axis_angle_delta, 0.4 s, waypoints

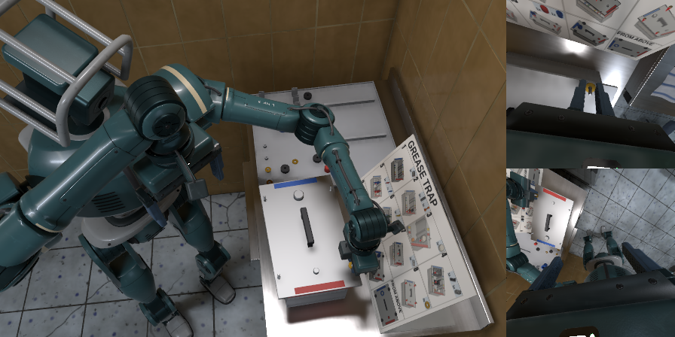R 351 29 562, 0 0 -100, 0 -100 0, 110. L 548 283 156, 0 0 -100, 81 -58 0, 18. Base. Camera 703 -107 1144, -45 34 -83, 69 72 -7

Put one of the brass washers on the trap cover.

right position: 0.0 0.0 0.0
left position: 0.0 0.0 -0.1; gripper: 3.1
base: 0.0 0.0 0.0
